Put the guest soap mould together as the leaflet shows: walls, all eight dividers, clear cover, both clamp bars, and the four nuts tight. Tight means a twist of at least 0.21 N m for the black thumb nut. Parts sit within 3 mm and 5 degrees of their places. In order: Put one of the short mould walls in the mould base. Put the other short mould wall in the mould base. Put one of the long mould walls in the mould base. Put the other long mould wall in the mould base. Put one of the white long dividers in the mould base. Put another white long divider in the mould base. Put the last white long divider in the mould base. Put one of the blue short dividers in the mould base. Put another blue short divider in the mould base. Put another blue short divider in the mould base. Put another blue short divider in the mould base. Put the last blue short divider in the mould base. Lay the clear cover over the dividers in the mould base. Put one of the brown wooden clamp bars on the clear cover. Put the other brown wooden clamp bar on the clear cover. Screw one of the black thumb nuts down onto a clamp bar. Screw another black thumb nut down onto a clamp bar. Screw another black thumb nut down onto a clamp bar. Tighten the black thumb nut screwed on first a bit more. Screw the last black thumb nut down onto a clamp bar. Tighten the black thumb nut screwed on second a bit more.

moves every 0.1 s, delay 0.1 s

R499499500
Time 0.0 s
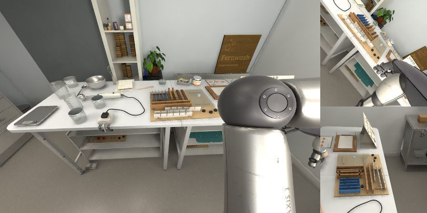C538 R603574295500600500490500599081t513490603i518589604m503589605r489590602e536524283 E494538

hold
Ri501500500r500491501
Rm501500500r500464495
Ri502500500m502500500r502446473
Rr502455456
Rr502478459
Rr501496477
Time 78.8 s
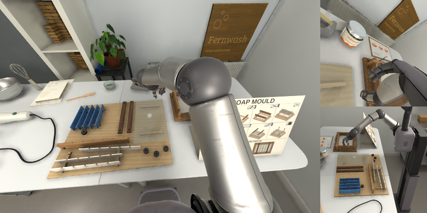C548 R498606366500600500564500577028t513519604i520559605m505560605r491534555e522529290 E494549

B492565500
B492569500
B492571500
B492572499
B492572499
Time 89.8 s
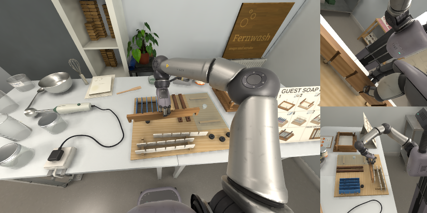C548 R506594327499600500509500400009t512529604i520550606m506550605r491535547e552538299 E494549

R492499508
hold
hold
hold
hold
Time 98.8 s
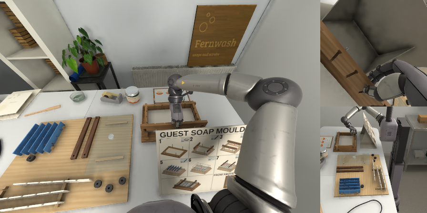C548 R521612321495600501511501401009t513528605i520550605m505550605r491536547e567543296 E494549

R499499500
R499501500
R498501499500500499500
R498501499
hold
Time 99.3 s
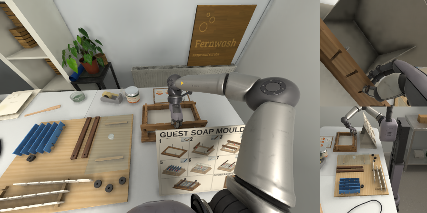C548 R520612321496600501511501401009t513528605i521549605m505550605r491536547e566543297 E494549

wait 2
R500503499
R500508499500500499500
R500511499
R499511499
R499508499501500499500
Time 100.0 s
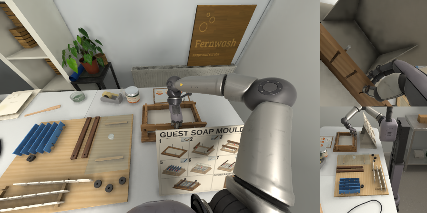C548 R521615321497600501511501401009t513528605i521549605m505550605r491536547e565544297 E494549

hold
R500501499
R500500499
R501500499
hold
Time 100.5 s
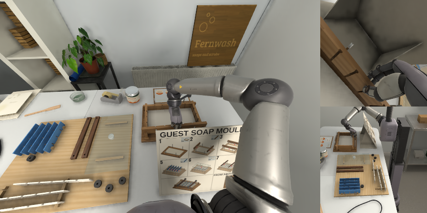C548 R521617321498600501511502401009t513528605i521549605m505550605r491536547e565545298 E494549

hold
R500500499
hold
R499501499
hold
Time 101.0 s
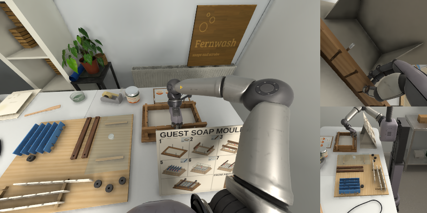C548 R521618321498600501511502401009t513528605i521549605m505550605r491536547e566545298 E494549

hold
hold
R499505499
R499510499499500500500
R499514498
R500515498
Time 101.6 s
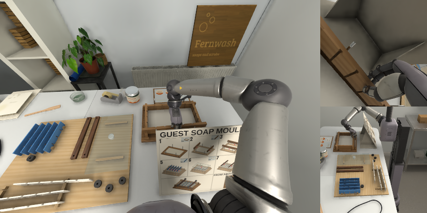C548 R521619321498600501511501401009t513528605i521549605m505550605r491536547e565546299 E494549

R501512499m500493497
hold
Rt503521492m500495498
hold
hold
